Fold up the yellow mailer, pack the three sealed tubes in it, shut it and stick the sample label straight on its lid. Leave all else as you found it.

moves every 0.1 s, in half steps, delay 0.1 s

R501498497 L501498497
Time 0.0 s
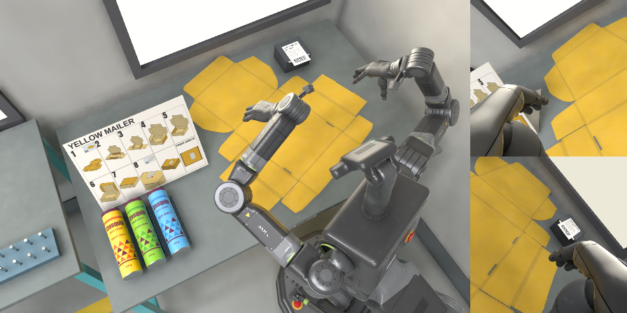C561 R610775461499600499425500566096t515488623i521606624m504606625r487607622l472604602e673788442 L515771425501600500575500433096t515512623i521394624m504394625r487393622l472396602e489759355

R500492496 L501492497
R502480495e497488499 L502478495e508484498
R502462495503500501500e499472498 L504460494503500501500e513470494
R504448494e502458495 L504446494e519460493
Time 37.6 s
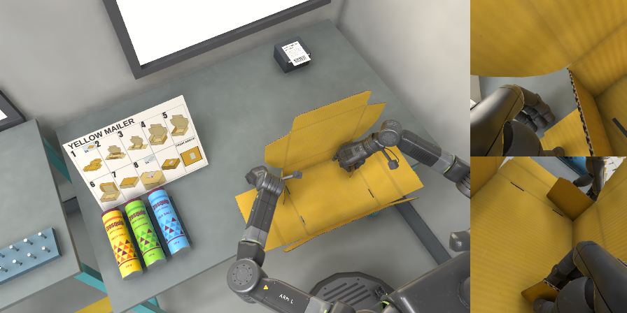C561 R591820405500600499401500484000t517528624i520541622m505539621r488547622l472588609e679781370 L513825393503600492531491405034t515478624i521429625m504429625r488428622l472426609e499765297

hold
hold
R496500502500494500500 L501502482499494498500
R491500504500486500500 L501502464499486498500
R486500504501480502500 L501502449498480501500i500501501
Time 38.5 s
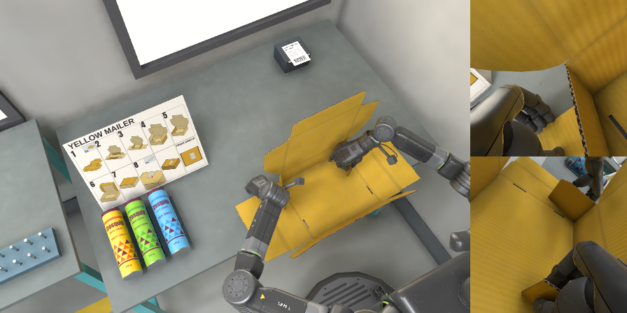C561 R589820406500600499405500470000t517528624i520541622m505539621r488547622l472588609e673779372 L513825383504600493544492411035t515478624i521428626m504428625r488428622l472426609e495767289

L502504495
hold
hold
R499508498 L519482465499500489500
R501518497 L533462434501500478500e469482444
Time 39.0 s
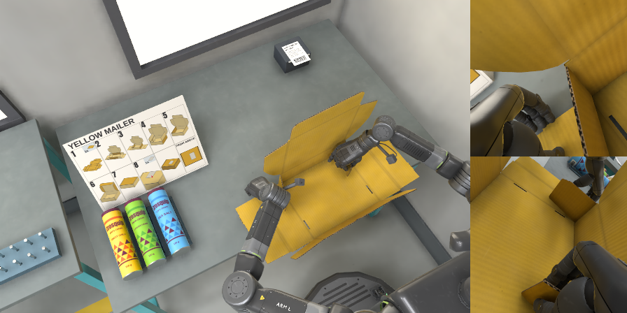C561 R588820406501600499405500469000t517528623i520541622m505539621r488547622l472588609e673779372 L513825382504600493545492411034t515478624i521429625m504429625r488428622l472426609e495767289

R503518496 L542446414501502473500m500502500e462474427
L539442418501502473500i500499500m500501500e466472427
L539444418501502473500e470470426
L537444419503500472500e474470421
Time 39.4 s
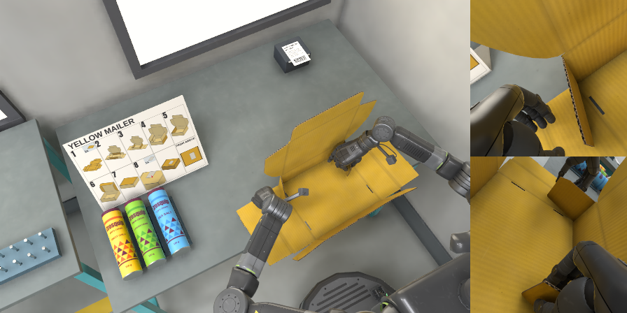C561 R588821406500600499405500469000t516527623i520540622m505539620r488547622l472588609e673779372 L521816366521598494542485411033t515478624i521429625m504429625r488428622l472426609e488761273

L539444422503500472500
L542442423501502473500
L543448422501502473500
L544458420502502475500
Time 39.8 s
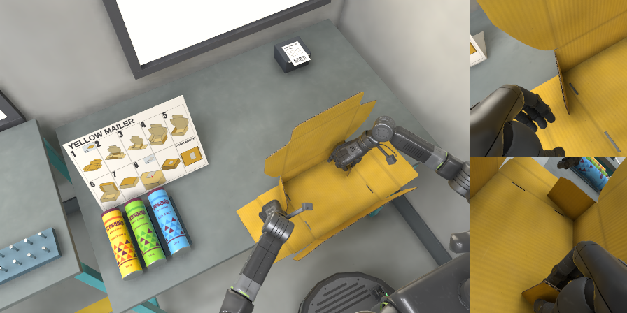C561 R588821406500600499405500469000t516527623i520540622m505539620r488547622l472588609e673779372 L529806353536593496539481410034t515478624i521429625m504429625r488428622l472426609e485757262

L544486415501500484500
L545512411500500491500
L545528411500504491500
Rt494524492m500499500 L539534418500506491500
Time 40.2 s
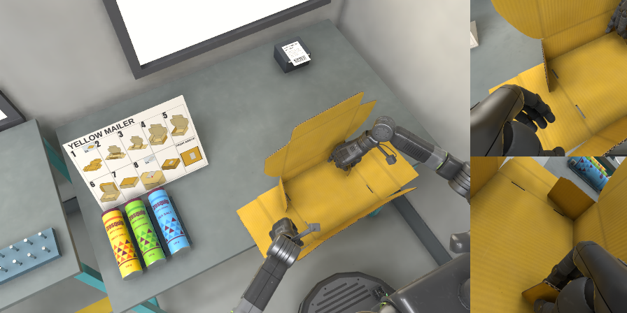C561 R588821406500600499405500469000t516527623i520540622m505539620r488547622l472588609e673779372 L538803336546588497537478410034t515478624i521429625m504429625r488428622l472426609e484751247

L519556456502500504500
L496576502505492520500
L473562546505490524500
L460530570502494519500e501542550
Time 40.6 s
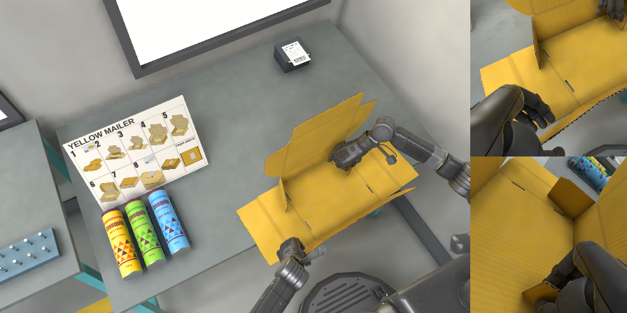C561 R588821406500600499405500469000t516527623i520540622m505539621r488547622l472588609e673779372 L542813326544590499537480409034t515478624i521429625m504429625r488428622l472426609e485751240

L456496591500498513500e498528567
L467480604498498510500e499528584
L487476610496500511500
L510478608494500511500
